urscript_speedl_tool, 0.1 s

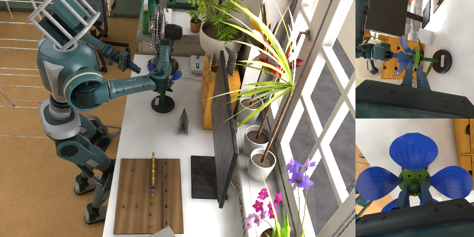R -12 1168 1460, 0 100 0, 99 0 -17, 28. L -158 1165 1511, 84 24 -48, -21 97 12, 11. Base. Camera 2111, 4 71 70, 100 -6 0

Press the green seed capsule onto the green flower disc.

speedl(in_tool([0.000, 0.000, 0.000, 0.00, 0.00, 0.00]), a=5) # right
rq_move(159) # right
speedl(in_tool([0.000, 0.000, 0.000, 0.00, 0.00, 0.00]), a=5) # left
rq_move(229) # left
set_base([0.000, 0.000, 0.00])
